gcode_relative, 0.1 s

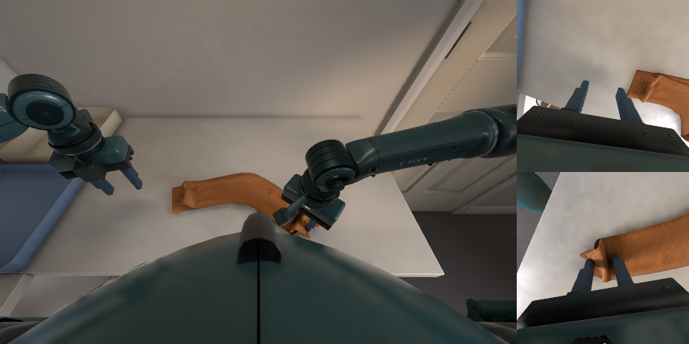R 303 -103 815, 2 2 -100, 63 78 3, 34. L 353 305 887, 0 0 -100, 26 -97 0, 50. Base. Head 0 52. Camera 105 0 1250, 62 0 -78, 0 -100 0

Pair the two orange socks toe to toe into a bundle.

T1 G91 G1 X0.7 Y0.8 Z0.0 A0.0 B0.0 C0.0 S33.8
